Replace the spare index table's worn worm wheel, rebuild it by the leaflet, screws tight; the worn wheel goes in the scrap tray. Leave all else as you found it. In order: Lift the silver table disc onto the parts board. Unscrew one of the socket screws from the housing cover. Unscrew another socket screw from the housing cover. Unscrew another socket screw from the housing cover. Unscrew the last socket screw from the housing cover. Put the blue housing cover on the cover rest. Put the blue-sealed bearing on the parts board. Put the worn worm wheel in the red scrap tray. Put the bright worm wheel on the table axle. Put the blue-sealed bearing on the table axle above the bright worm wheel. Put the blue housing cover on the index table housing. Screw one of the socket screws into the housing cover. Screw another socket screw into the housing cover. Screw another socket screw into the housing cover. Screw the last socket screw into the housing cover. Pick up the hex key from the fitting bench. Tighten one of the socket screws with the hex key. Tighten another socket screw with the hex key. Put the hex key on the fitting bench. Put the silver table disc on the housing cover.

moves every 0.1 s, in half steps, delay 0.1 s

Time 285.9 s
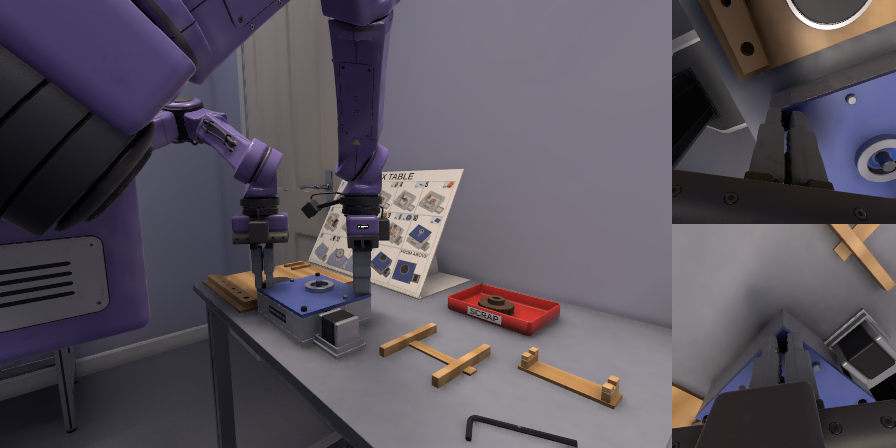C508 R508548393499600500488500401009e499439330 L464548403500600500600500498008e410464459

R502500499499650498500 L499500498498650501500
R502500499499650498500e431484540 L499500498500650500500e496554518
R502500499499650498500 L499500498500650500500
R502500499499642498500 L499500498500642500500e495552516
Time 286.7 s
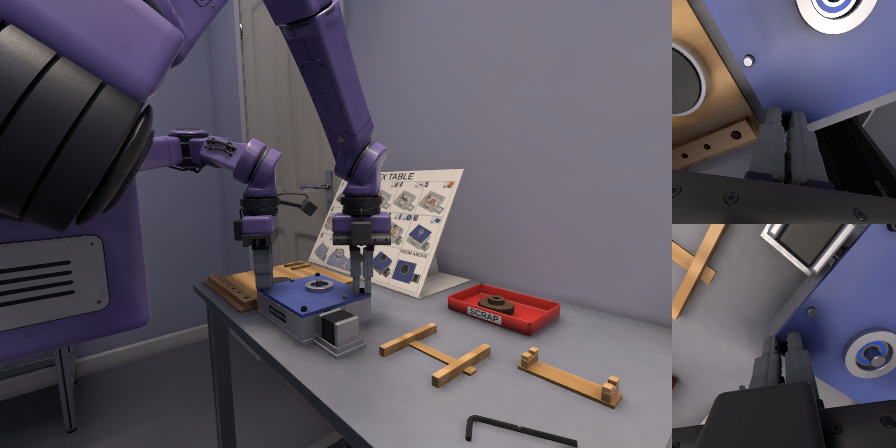C508 R508548393500600500401500510009e480434341 L464548403500600500502500400008e409479465

hold
hold
R500500500500500500500
hold
hold
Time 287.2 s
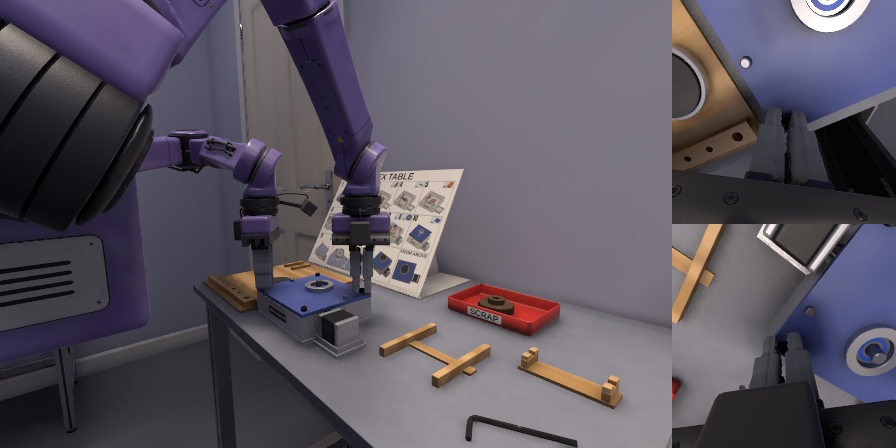C508 R508548393500600500401500512009e479434341 L464548403500600500500500400008e409479465

hold
R500500500500500500500
hold
hold
hold
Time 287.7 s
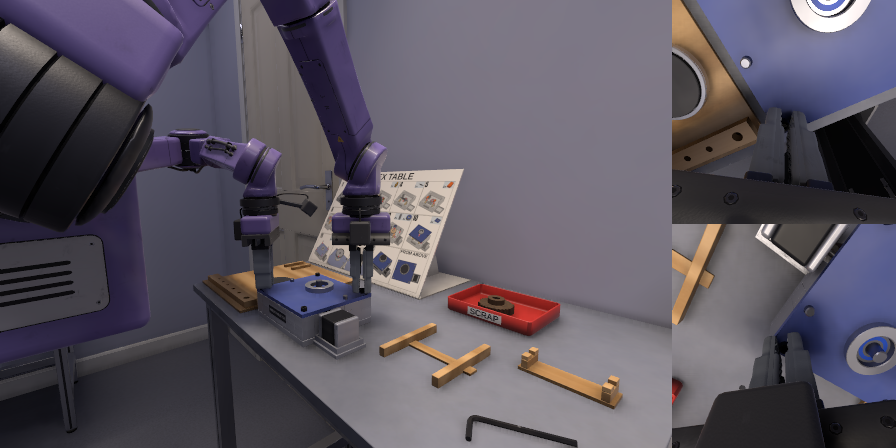C508 R508548393500600500401500514009e479434342 L464548403500600500500500400008e409479465

R500500500500446500510 L500498500500452500510
R502500499500396500509 L500498500500402500500e501468493
R500500500500358500500 L500500500500362500500
R499502498500350500500e567510460 L499500498498352501500e502454487
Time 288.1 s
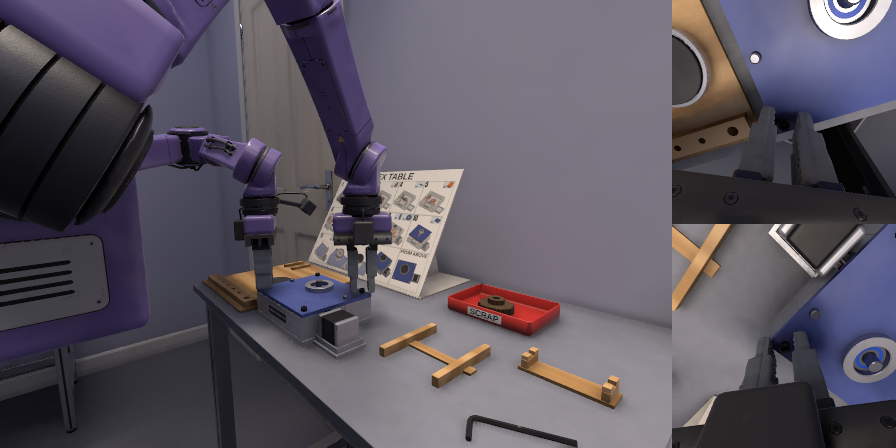C508 R509548394500600500400500490018e482434340 L464548403501600500522500402018e409477464

R499500498500348500500 L500500500498350501500
R500500500500348500500 L498498501500350500500e502450483
R500500500500350500500 L500500500501348502500
R500500500500350500500e569532460 L499500498501348502500e504450478
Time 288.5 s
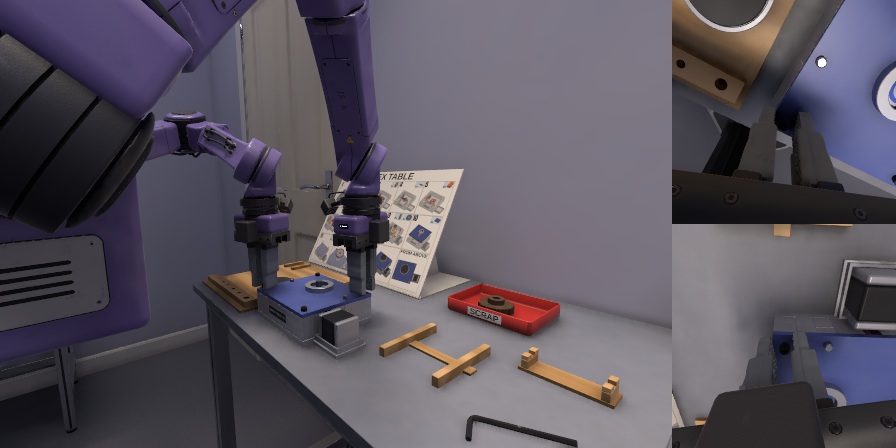C508 R509548393500600500445500416018e493436334 L464548403500600500589500454018e409468462

R500500500500350500500 L500500500500348500500
R500500500500350500500 L500498500500350500500e501448472
R500500500500350500500 L500498500500350500500
R500500500500350500500e560550464 L500498500500350500500e504444464
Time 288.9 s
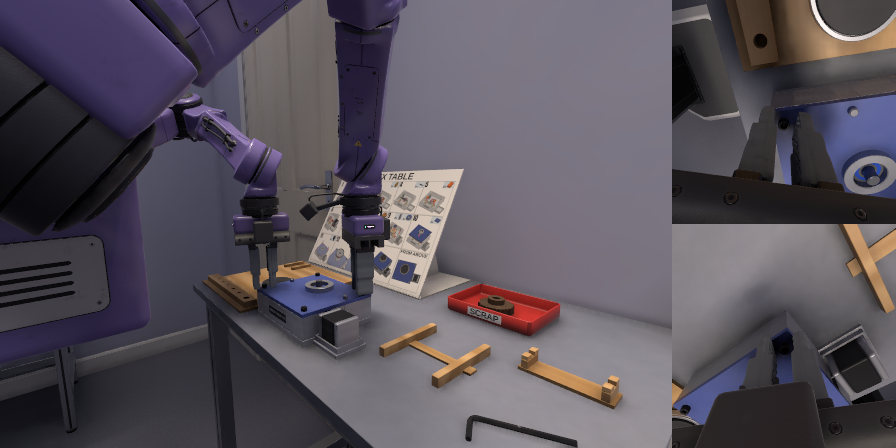C508 R509548393500600500530500405018e504442327 L464548403500600500591500541018e410459457

R500500500500350500500 L500500500500350500500
R502500499500350500500e553556468 L500500500500350500500e504442455
R500500500500350500500 L500500500500350500500
R500500500500350500500e543556473 L500498500500348500500e504442444
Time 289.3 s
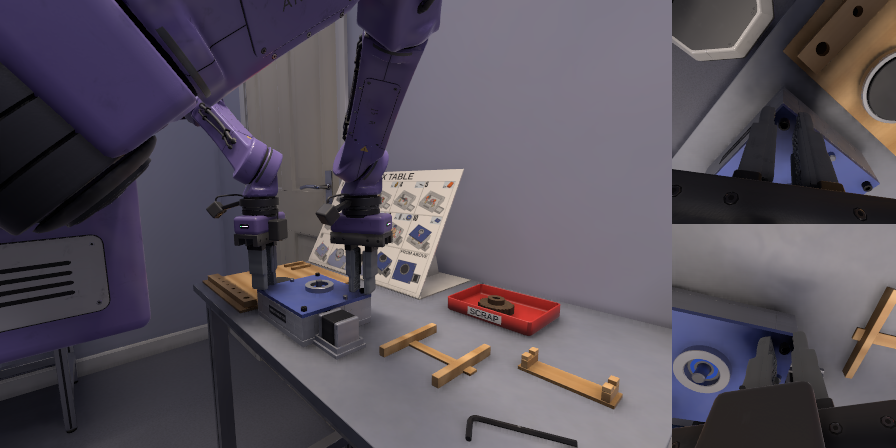C508 R509548393500600500593500463018e514450321 L464548403500600500527500596018e411449450

R500500500500350500500 L500498500500348500500
R500500500500350500500e534554478 L500498500500350500500e503446433
R500500500500350500500 L500500500500350500500
R500500500500350500500e526552484 L500500500500350500500e505452423
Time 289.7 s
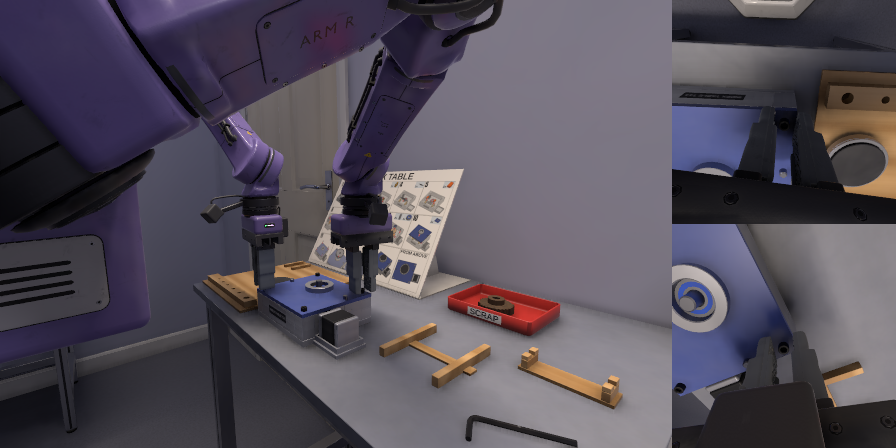C508 R509548393500600500588500548018e520459317 L464548403500600500442500582018e412439440

R500500500500350500500 L500500500500350500500
R500500500500350500500e521550484 L500500500500350500500
R500500500500350500500 L500500500500350500500
R500500500500350500500e517550489 L500498500500350500500e504472417
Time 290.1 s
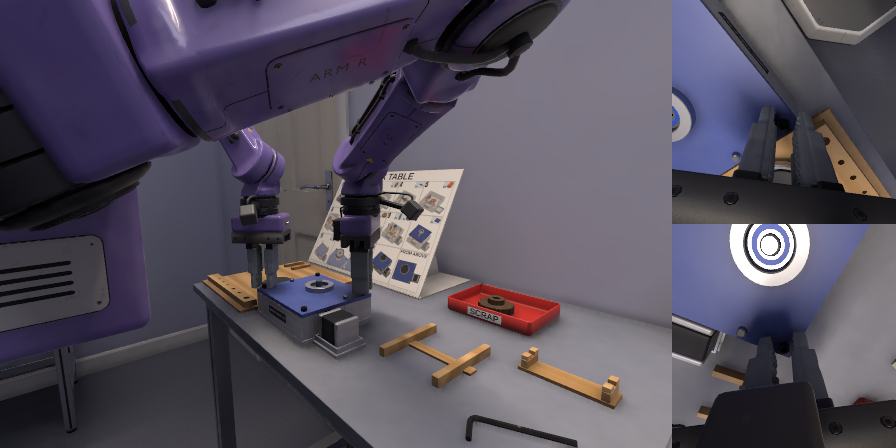C508 R509548393500600500518500598018e524468315 L464548403500600500400500507018e413431426

R500500500500350500500 L500498500500350500500
R500500500502366499482 L501500502500366500482
R500500500502446499500e504516495 L501500502502448499500e500494473
R500500500500542500500 L498500501500544500500
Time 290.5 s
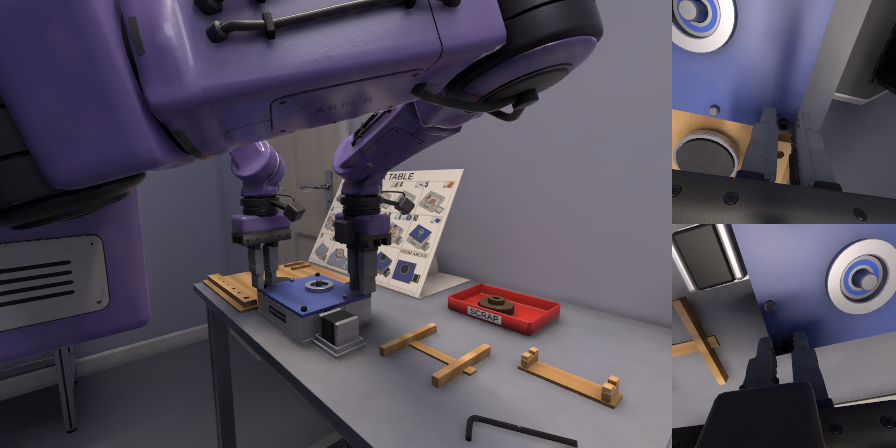C508 R509548393500600500437500578013e527475314 L464548403500600500431499428008e414427411

R500500500500614500500e493472504 L498500501500616500500
R500500500500644500500 L498502501500644500500
R500500500500652500500 L498502501500650500500e494528589
R500500500500652500500 L501502502500652500500
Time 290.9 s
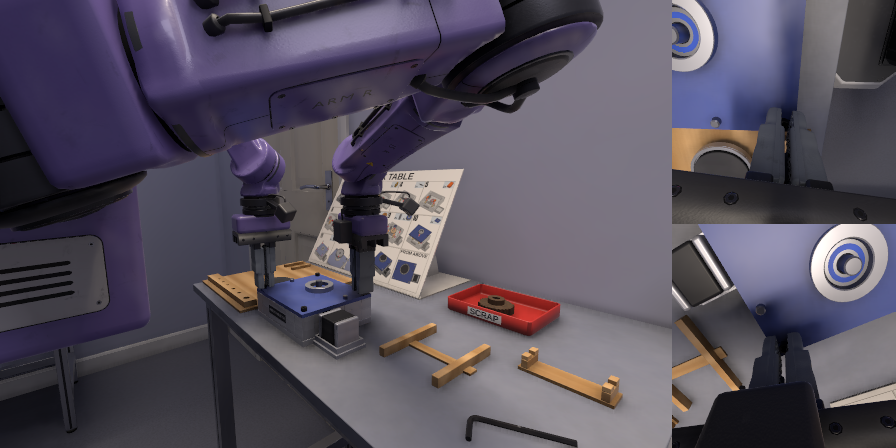C508 R509548393500600500472500596009e526473314 L464548403500600500408500461008e413428418

R500500500500652500500e481452512 L501502502498652501500
R500500500500650500500 L501502502498652501500e494550593
R500500500500650500500 L501502502498652501500
R498500501500650500500 L501502502498650501500e494558584
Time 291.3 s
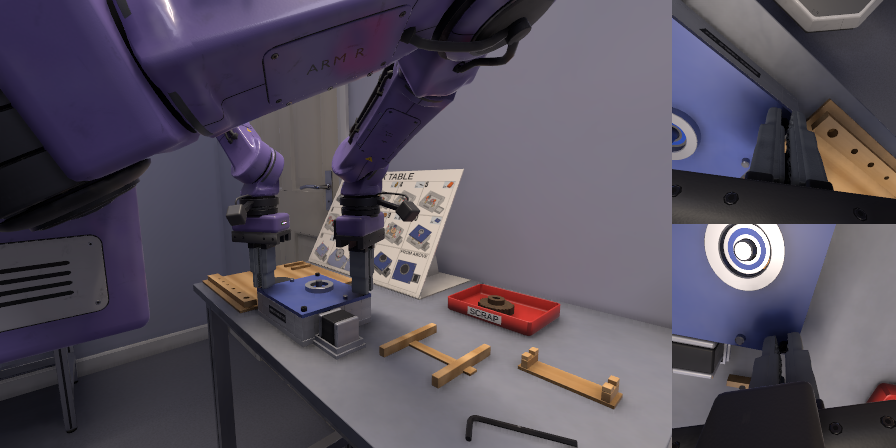C508 R509548393500600500557499582009e523464316 L464548403500600501412500548008e412434433

R501500502500652500500 L501502502498650501500
R501500502501652502500e466450522 L501502502497650499500e494564571
R501500502501652502500 L503502501499650498500e495564564
R501500502500650500500 L502502499499650498500
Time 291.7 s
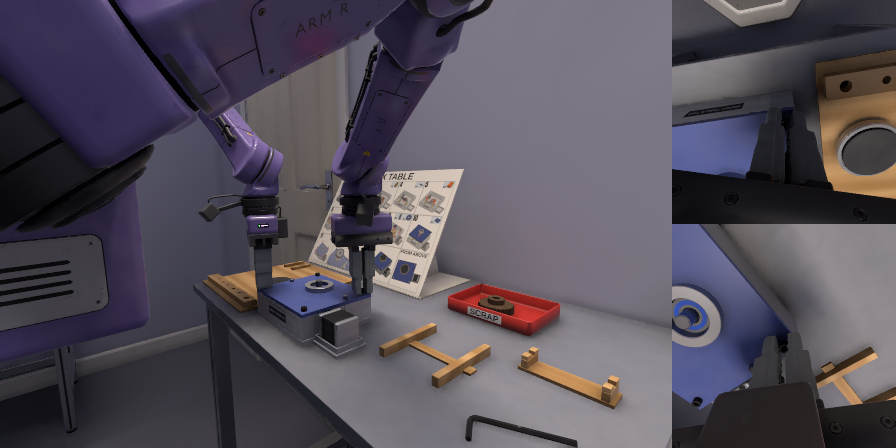C508 R508548393500600500600500507009e517455319 L464548403500600500481500598007e411444446

R501500502500650500500e454450528 L502502499500650500500e496564549
R501500502500650500500 L502502499500650500500
R501500502500650500500 L502502499498650501500e496564540
R503500501500650500500 L502502499498652501500
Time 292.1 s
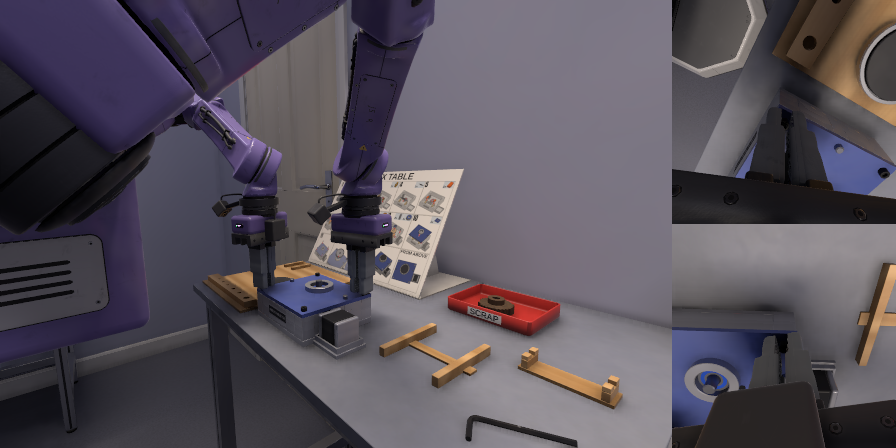C508 R508548393500600500569500428009e510447324 L464548403500600500564500577007e410454454

R503500501499650498500e439460539 L502502499498652501500e497562533
R503500501499652498500 L502502499499652498500
R503500501499652498500 L500502500499650498500e495556525
R503500501499652498500 L500502500499650498500e494558523
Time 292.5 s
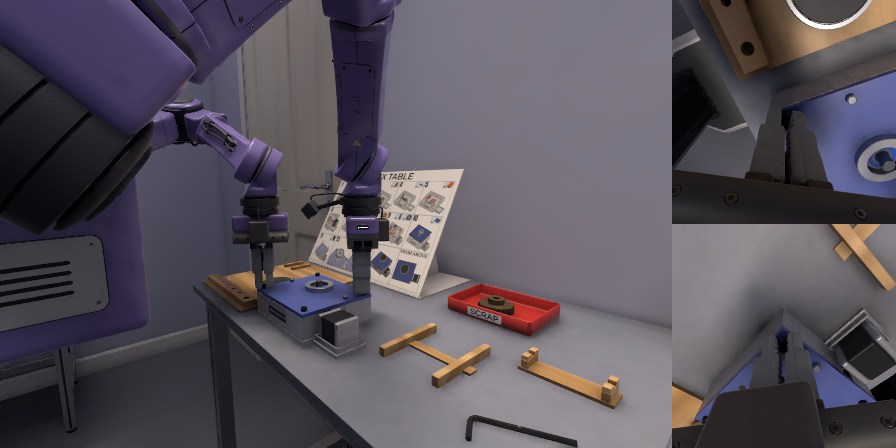C508 R508548393499600500488500401009e500439330 L464548403500600500600500498007e410464460

R503500501499650498500 L500502500500650500500
R502500499499650498500e431482540 L500502500500650500500e498554517
R502500499499650498500 L500502500500650500500
R502500499499634498500 L500502500500634500500e498550513
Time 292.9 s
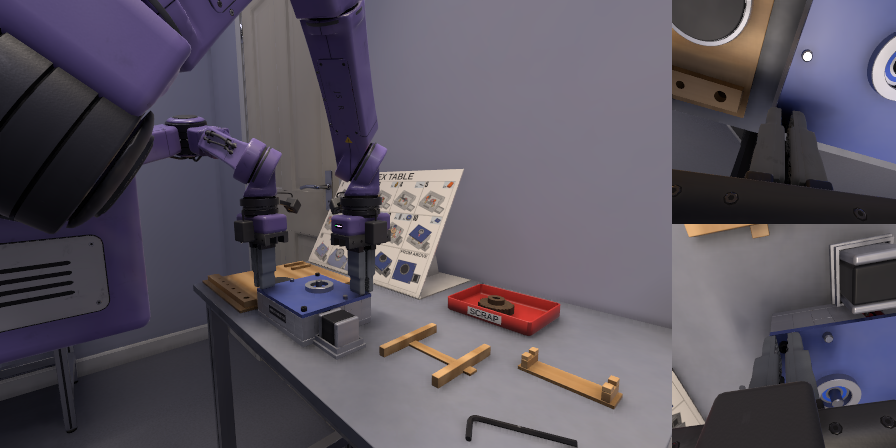C508 R508548394499600500415499447009e488435336 L464548403500600500562500422007e409473463

R502500499499552498500 L500502500500554500500
R502500499499456498510 L500502500500458500510
R502500499499384498509e551508469 L500502500500386500500e502462490
R499500498500356500500 L499500498500356500500
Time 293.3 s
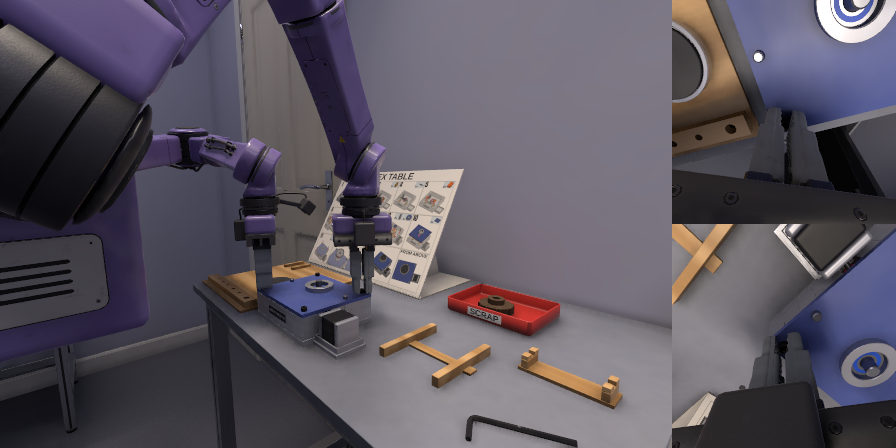C508 R509548394500600500401500487019e482434340 L464548403500600500524500403018e409477464

R499500498500350500500 L499498498500350500500e502452486
R499500498500348500500 L500498500500348500500
R500500500500350500500e570528461 L500498500498348501500e503450480
R500500500500350500500 L500500500498348501500
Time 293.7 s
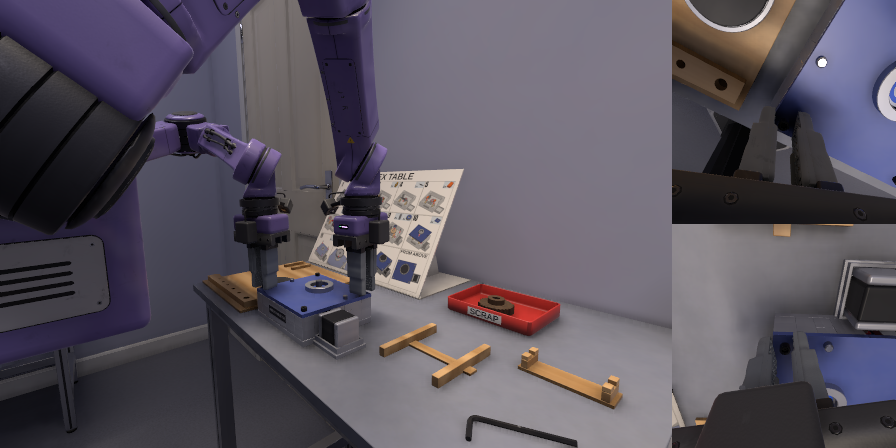C508 R509548393500600500445500417018e494437333 L464548403500600500589500454017e409469462

R500500500500350500500e567538460 L500500500498350501500e503448476
R500500500500350500500 L500500500501350502500e507446469
R500500500500350500500 L500498500501350502500
R500500500500350500500e557550466 L500498500500350500500e506444463
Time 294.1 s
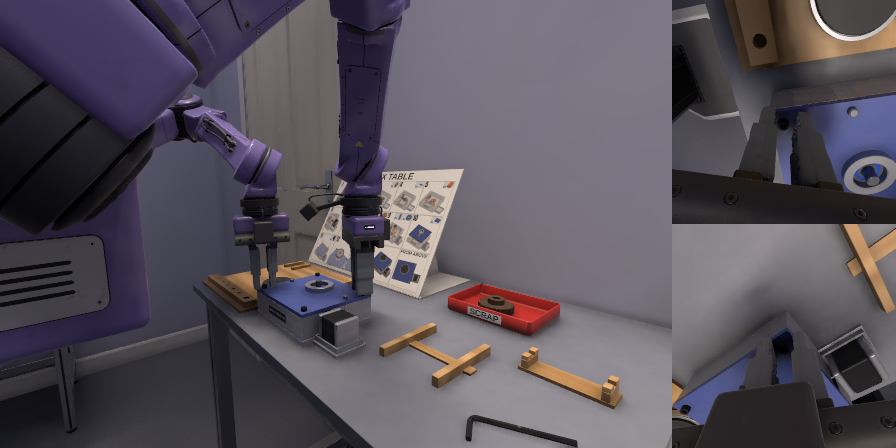C508 R509548393500600500530500405018e505443327 L464549403500600500592500540017e410460458

R500500500500350500500 L500498500500350500500
R500500500500350500500e550554470 L499500498500350500500e503446458
R500500500500350500500 L500500500500348500500
R500500500500350500500e541556474 L500500500500348500500e505444445
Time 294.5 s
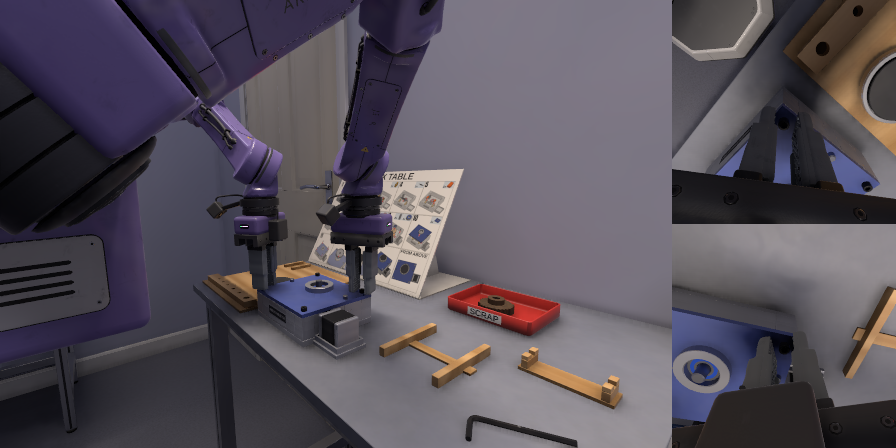C508 R508548393500600500593500463018e514451321 L464548403500600500527500596017e411450451

R500500500500350500500 L500498500500350500500
R500500500502350499500e533554481 L500500500500350500500e504444435
R500500500502350499500 L500500500500350500500
R500500500500350500500e526552484 L500500500500350500500e505450423
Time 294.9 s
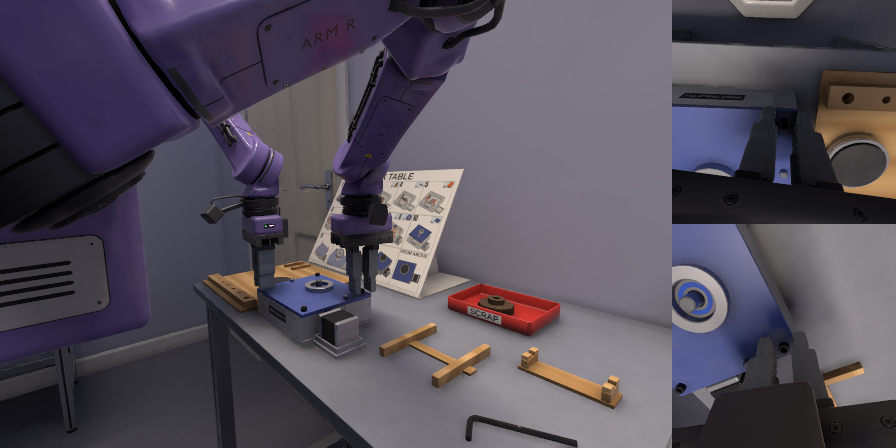C508 R509548393500600500588500548018e521460317 L464548403500600500442500582017e412440440

R500500500500350500500 L500498500500350500500
R500502500500350500500e520552487 L500498500500350500500e504460417
R500502500500350500500 L500500500500350500500
R500502500502348499500e515548490 L500500500500350500500e504472417
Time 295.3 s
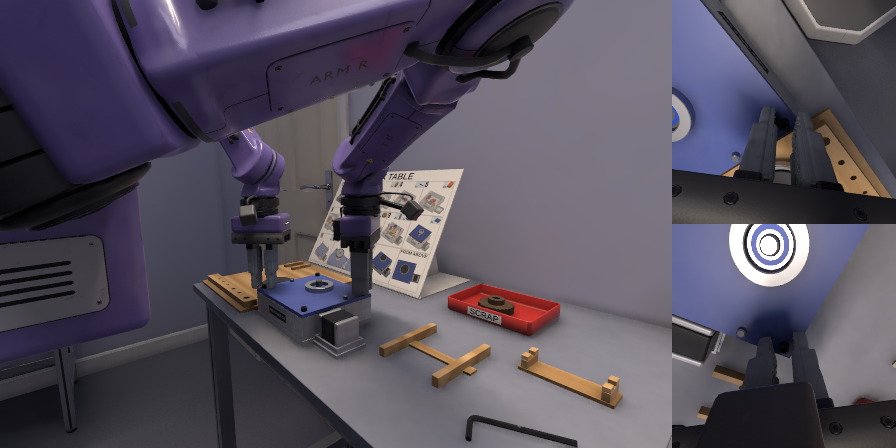C508 R509548393500600500519500598018e525468315 L464548403500600500400500507017e413431426

R500500500502348499500 L500500500500350500500
R500500500502358499500e511546492 L500498500500358500500
R500500500500398500500 L500498500500398500500e503486428
hold
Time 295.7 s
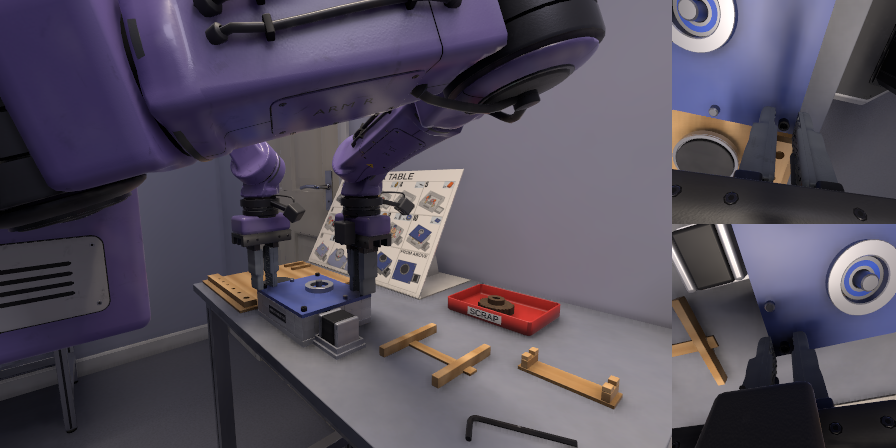C508 R509548393500600500436500577018e527476313 L464548403500600500431500428017e414427412

R500500500500482500500
L500502500500498500500
hold
L500500500
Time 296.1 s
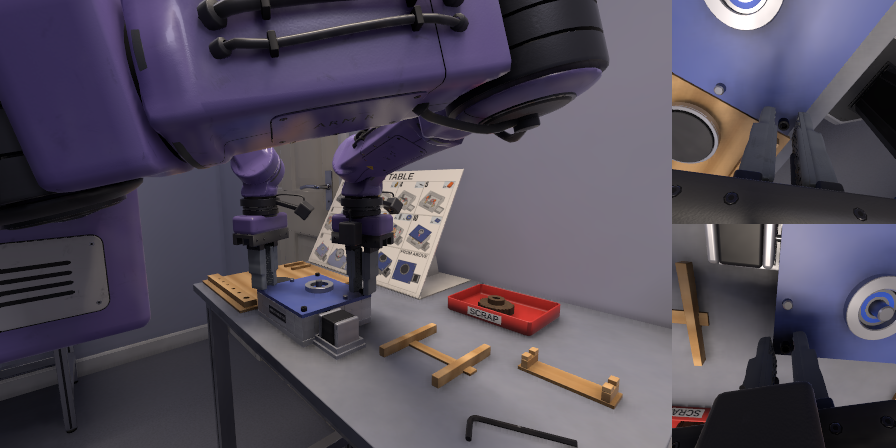C508 R509549393500600500420500559018e527478313 L464548403500600500450500413017e414426407

hold
R500500500500508500482 L500500500500508500482
R500500500500550500500 L498500501500550500500
R500500500500596500500e494472505 L498500501500596500500
R500500500500634500500 L498500501500632500500e496514574
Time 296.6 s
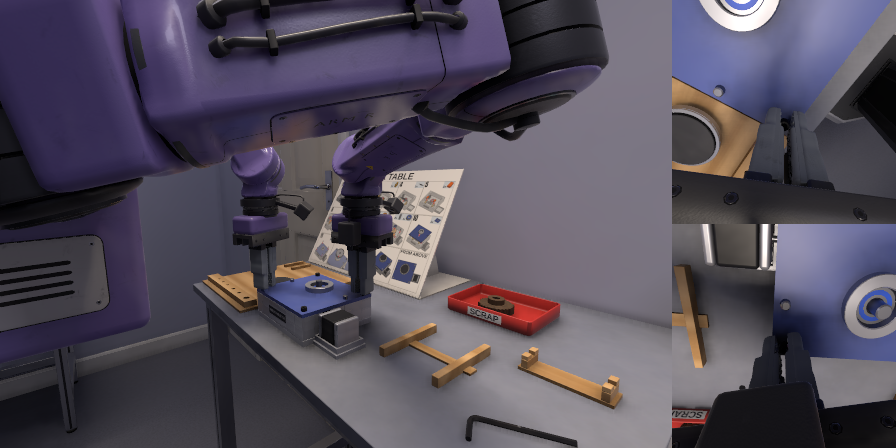C508 R509549393500600500424500565009e527478313 L464548403500600500444500417009e414426407

R500500500500646500500 L498500501500646500500
R500500500500650500500e485454510 L500500500500650500500
R500500500498650501500 L500500500498652501500
R500500500498652501500e481452515 L500500500498652501500e493540596
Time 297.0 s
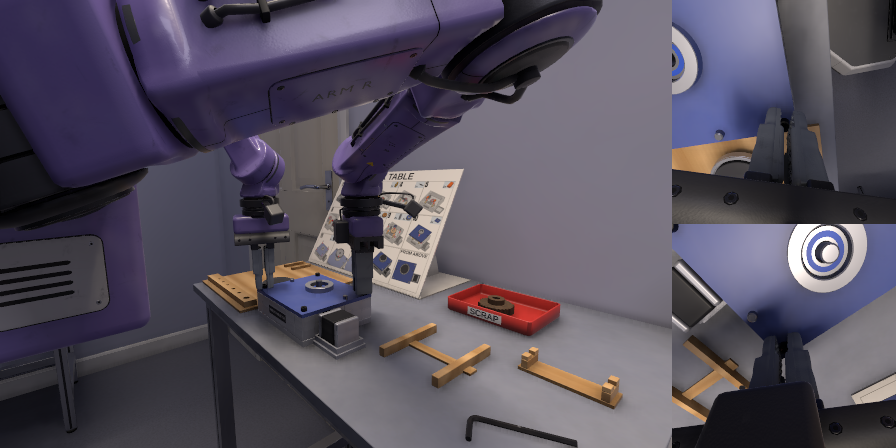C508 R509549393500600501494499600009e525471314 L464548403500600501401500483008e413429419

R500500500498652501500 L500500500498650501500
R500500500500652500500e477452516 L500500500498650501500e494552593
R501500502500650500500 L500500500498650501500
R501500502500650500500e472452519 L500500500498650501500e493560582
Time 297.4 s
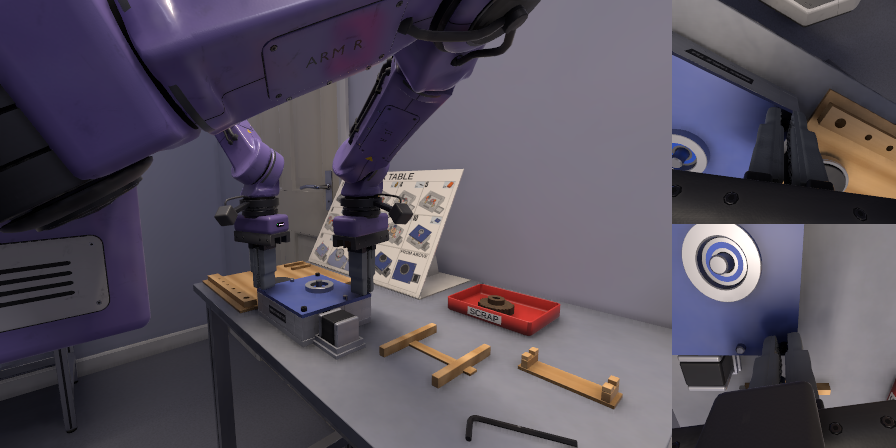C508 R509549393500600500574500567009e522462316 L464548403500600501425499566008e412436434

R501500502500650500500 L500500500498650501500
R501500502500652500500e463450524 L500500500498650501500e492564567
R501500502500650500500 L500500500498650501500
R501500502500650500500e454450528 L500500500497650499500e493564556
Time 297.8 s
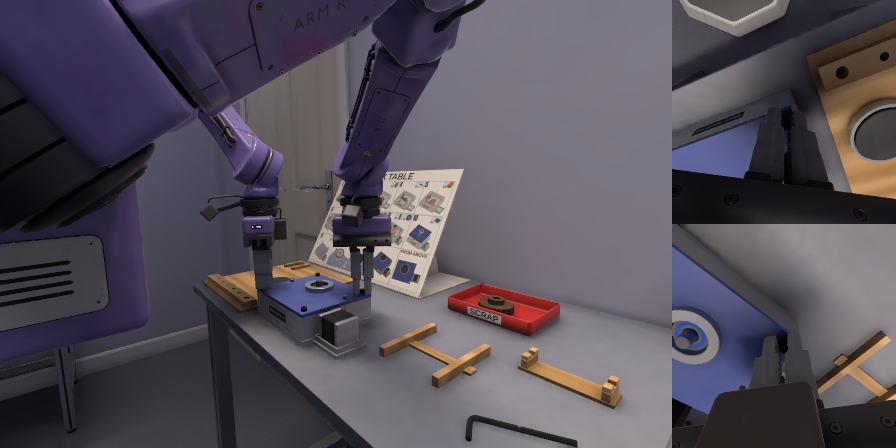C508 R508549393500600500599500485009e516453320 L464548403500600501504499600008e411445447

R501500502500650500500 L500500500499650498500
R501500502500652500500e446452535 L500500500499650498500e495562543
R501500502499652498500 L500500500500650500500
R501500502499652498500e438460537 L500502500500650500500e497562533
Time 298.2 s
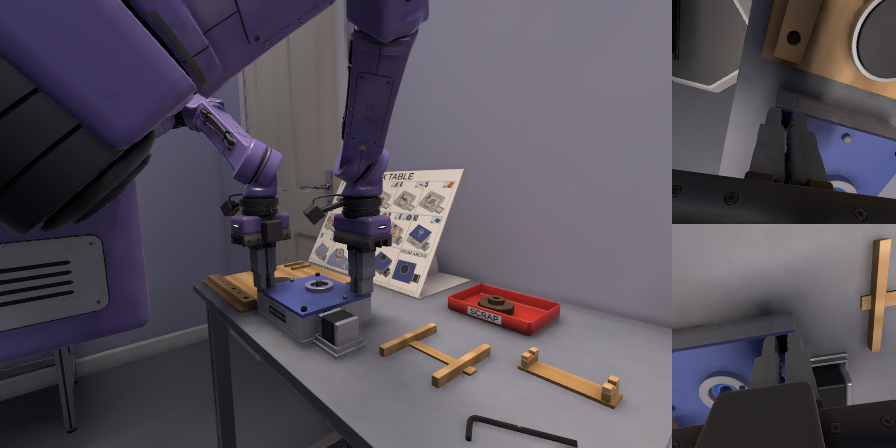C508 R508549393499600500551501414009e508445325 L464548403500600500580500561008e410456455

R503500501499650498500 L500502500500652500500
R503500501500650500500 L500502500500652500500e496560527
R503500501500650500500 L500502500500650500500
R503500501499650498500 L500502500500650500500e498556522
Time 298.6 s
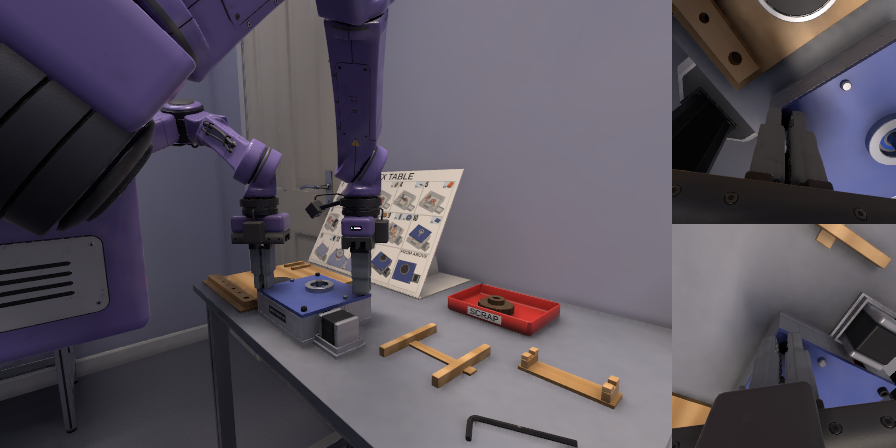C508 R508549393499600500466500406009e498439331 L464548403500600500597500477008e410465460

R502500499499650498500e429480541 L500502500500650500500
R502500499499650498500 L500502500500650500500
R502500499499634498500 L500502500500634500500e496546513
R502500499499552498500 L500502500500554500500
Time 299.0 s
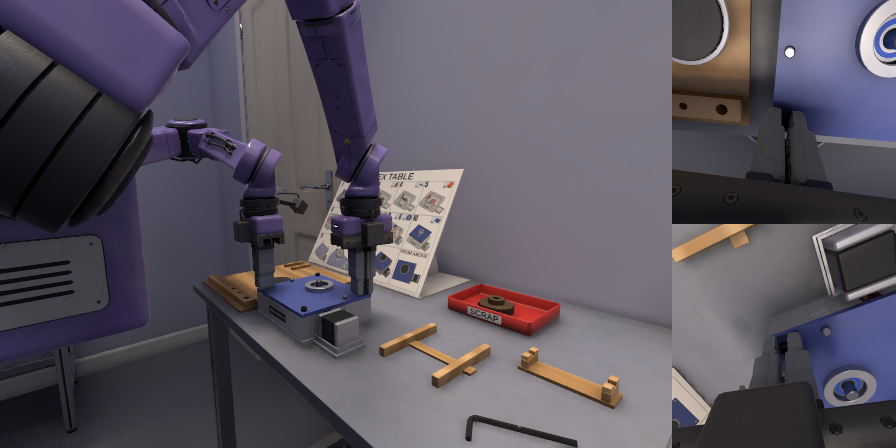C508 R508549393499600500406499467009e486435338 L464548403500600500544500410007e409474464

R502500499499458498510e516502492 L500502500500458500510e501490497
R500500500499386498500 L500502500498386501500
R502500499499356498500e566512461 L500500500498356501500e502454487
R500500500500348500500 L502498499500350500500
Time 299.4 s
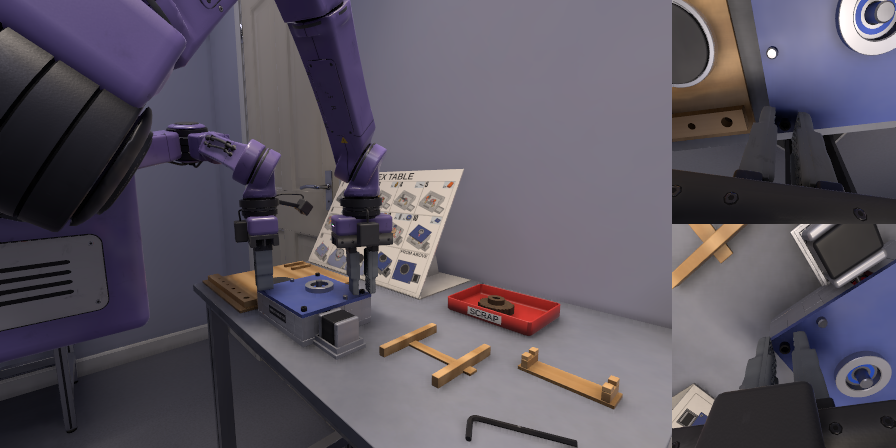C508 R509549393500600500405500469019e486435338 L464549403500600500542500409017e409475464

R498500501500348500500 L500498500501348502500e507448478
R498500501500350500500 L499500498501348502500
R500500500500350500500e567534460 L500500500500348500500e503450476
R500498500500350500500 L500500500500350500500
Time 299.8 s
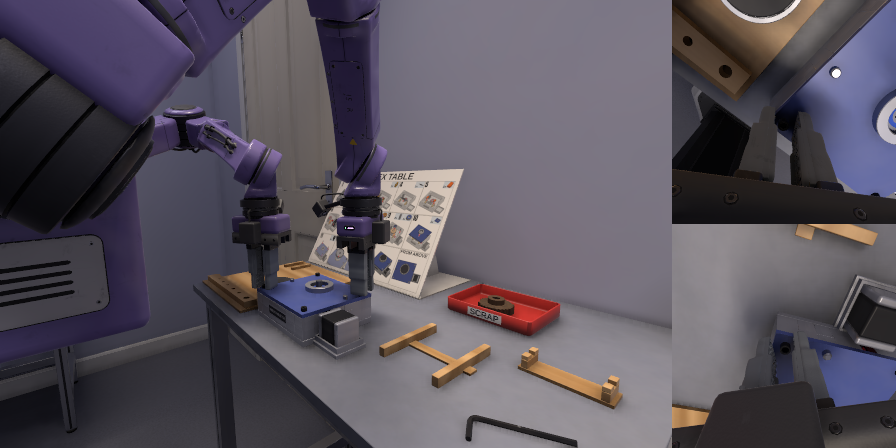C508 R509549393500600500465500407019e497438331 L464549403500600500597500475017e410466460

R500500500500350500500e566544461 L500498500500350500500e501448472
R500500500500350500500 L500498500500350500500
R500500500500350500500e558550465 L500498500500348500500e503444462
R500500500500350500500 L500500500500348500500
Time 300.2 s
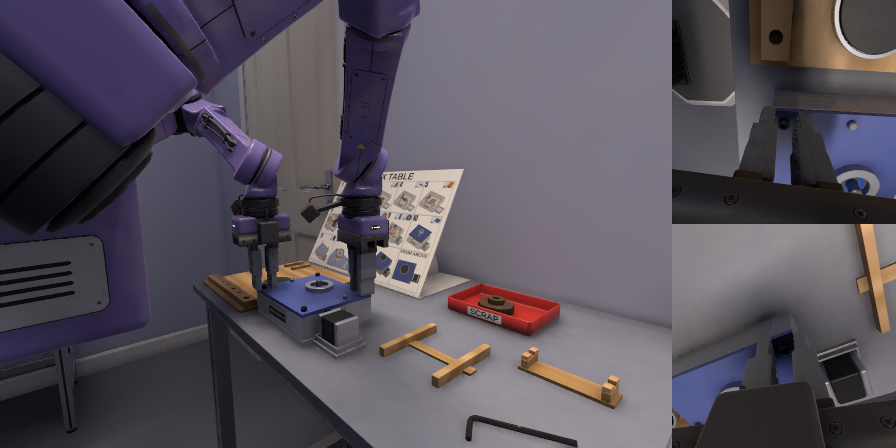C508 R509549393500600500550500413019e508445325 L464549403500600500581500559017e410456456

R500500500500350500500e550554470 L500500500500350500500e504442455
R500500500500350500500 L500500500498350501500
R500500500500350500500e539554475 L498500501498350501500e504444444
R500500500500350500500 L500500500500348500500
